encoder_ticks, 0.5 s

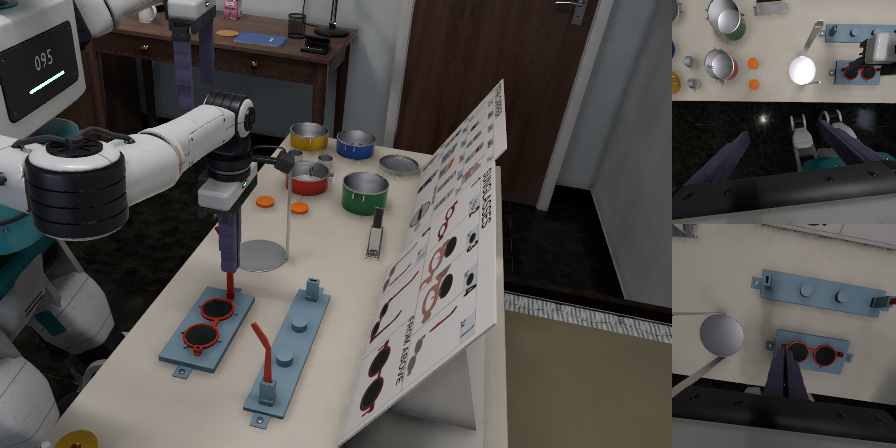R joints 91 19 -95 98 -90 85 -93, 424 -36 91, -1 0 -100, -14 -99 0, 3. L joints 112 55 -76 125 120 -108 77, 309 211 292, 0 0 -100, 0 -100 0, 128. Torso joints 330. Camera 611 -797 659, -2 85 -53, 99 7 8
3081,2269,963,3168,1027,3014,992,3,3318,2670,1188,3475,3414,824,2926,128,330

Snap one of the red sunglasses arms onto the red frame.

3078,2272,959,3175,1018,3009,996,0,3318,2669,1188,3474,3414,823,2926,128,330
